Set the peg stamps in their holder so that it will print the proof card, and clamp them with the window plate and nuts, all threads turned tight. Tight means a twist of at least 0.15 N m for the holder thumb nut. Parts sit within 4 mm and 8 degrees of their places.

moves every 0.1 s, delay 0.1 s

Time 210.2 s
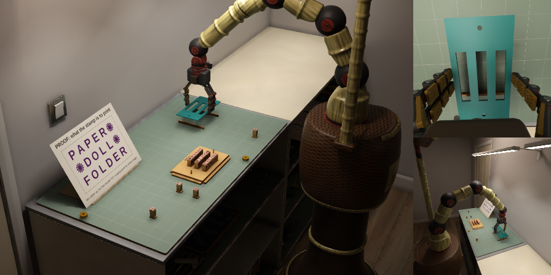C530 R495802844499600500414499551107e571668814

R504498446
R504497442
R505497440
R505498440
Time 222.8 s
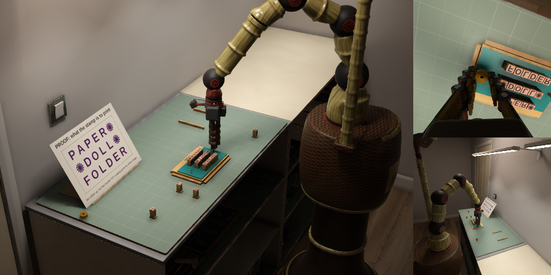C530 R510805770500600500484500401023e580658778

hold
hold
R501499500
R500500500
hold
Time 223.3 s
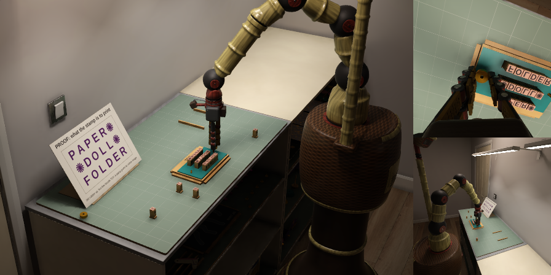C530 R509805770500600500484500401023e579658778

R501499501
hold
hold
hold
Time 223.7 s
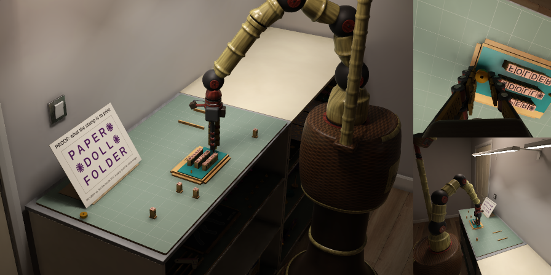C530 R509805771500600500484500401023e579659778

R501499500
R501500500
R501501500
R502502500
R502502500
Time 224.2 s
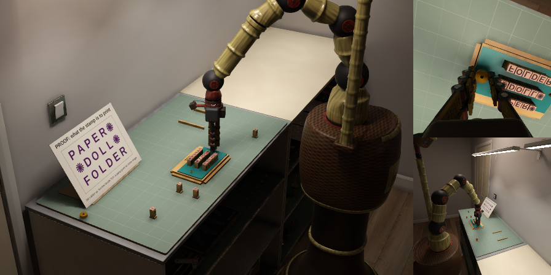C530 R509806770500600500484500401023e579659778

R502501500
R502500500
hold
hold
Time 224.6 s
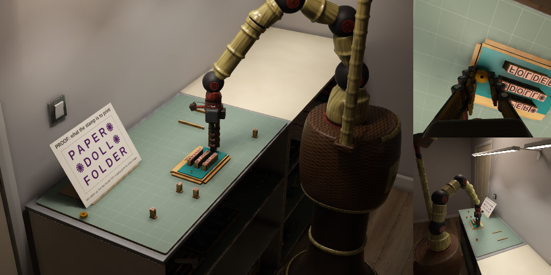C530 R509807770500600500484500401023e578660777

hold
R502500500
R502501500
R502502500
R502501500500503500500
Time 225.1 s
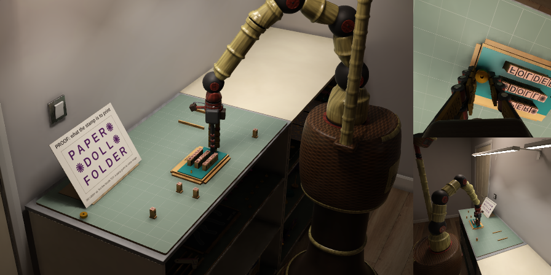C530 R509808770500600500484500401023e578660777

R502500500500513500500
R502500500500526500500
R502500500500543500500
R502500500500556500500
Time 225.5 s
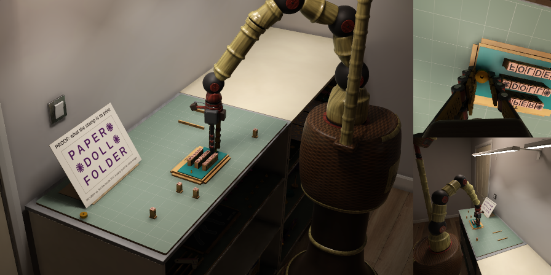C530 R509808771500600500473500404023e578660777

R502500500501562500500
R502500500501564500500
R502500500500564500500
R501500500500564500500
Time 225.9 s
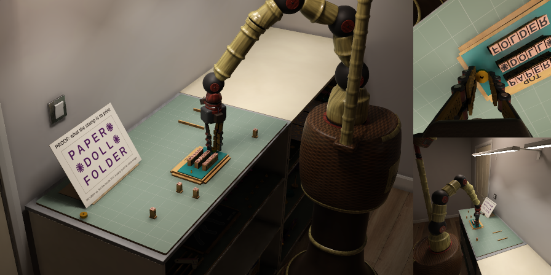C530 R509808771500600501409500459023e578660777

R501500500500564500500
R501500499500564500500
R501500499500564501500
R501500499500564501500
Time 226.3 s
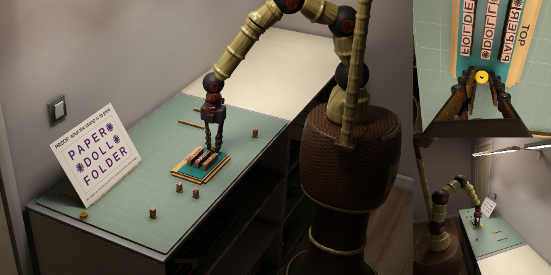C530 R509808771500600500406500535023e577660777

R501500500500565500500
R501500500500565500500
R500500500500564500500
R500500500500564501500
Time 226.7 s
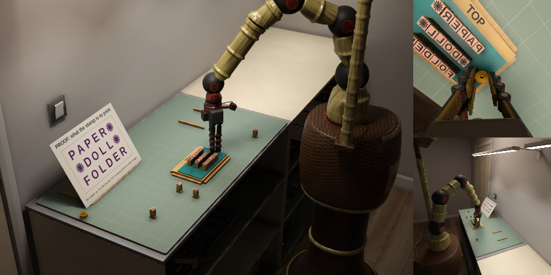C530 R509808771501600500479500598023e577660777

R500500500501564501500
R500500500501564501500
R500500500500564500500
R500500500500565501500
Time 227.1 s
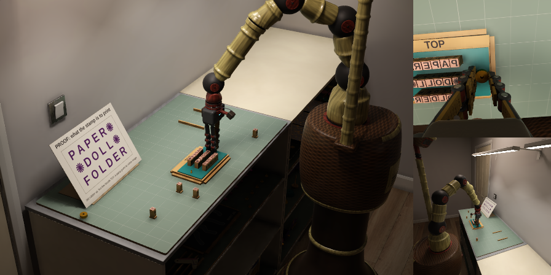C530 R509808770500600500563500578023e577660777

R500500500500565501500
R501500501501564501500
R501500501500564500500
R501500501500564501500
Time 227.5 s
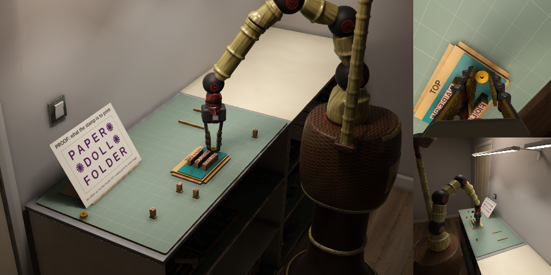C530 R509809770500600500600500500023e577660777

R501500501501564501500
R501500501501562500500
R501500501500552500500
R501500501500539500500
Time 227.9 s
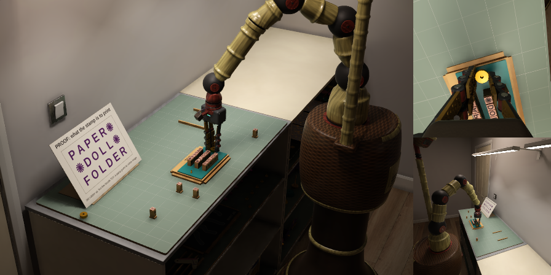C530 R509809770500600500564500423023e577660777

R501500501500522500500
hold
hold
hold
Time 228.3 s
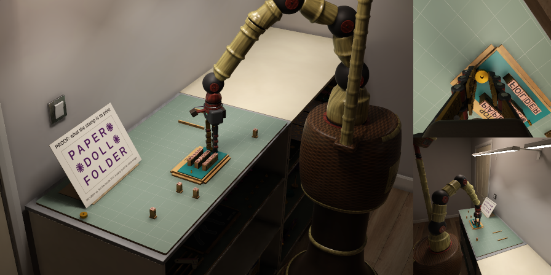C530 R509809770500600500532500405023e577660777

R502500500500500500510
R502500500500500500506
hold
hold
R501498501500500501500
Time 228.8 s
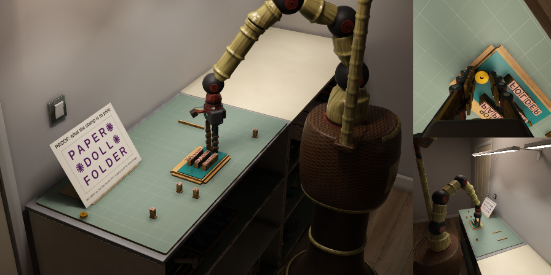C530 R509809770500600500532500405029e577661777

hold
R502498501500493500500
R502498500500482500500
R501498500500467500500
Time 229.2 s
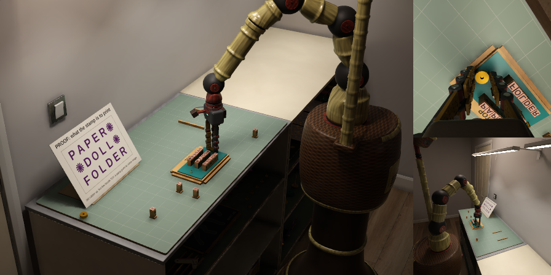C530 R509809771500600500538500408029e577660777

R501498500500452500500
R501498501500442500500
R501498501499438500500
R502498501499438500500
